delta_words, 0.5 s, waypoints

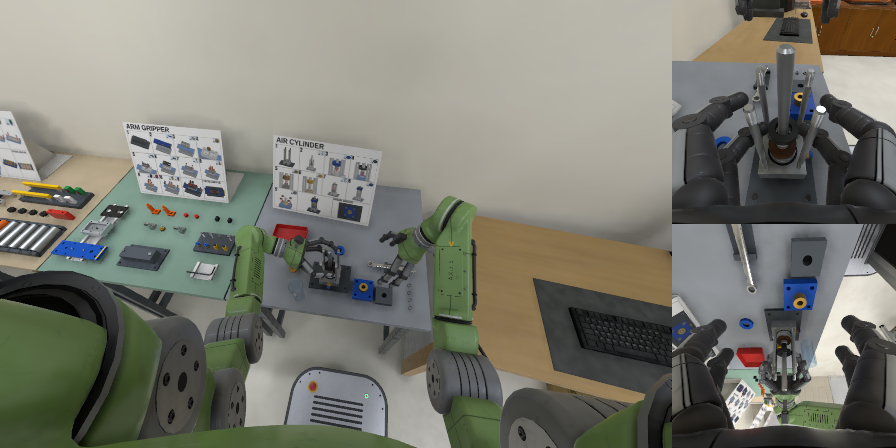R 151 646 333, -40 91 6, -14 0 -99, 119, tips 18 -68 146, 18 68 147, -18 68 147, -18 -68 147. L -19 709 360, 93 35 -13, -14 0 -99, 74, tips 18 45 147, 18 -45 146, -18 -24 147, -18 24 147. Base. Camera 826, 0 81 59, 100 0 0

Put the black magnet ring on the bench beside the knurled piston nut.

R right 0 open 1t500500500i500500500m500500501r500501501 L up 46 away 1 tipaway 0t500500500i500499500m500511497r500490497 B500500500
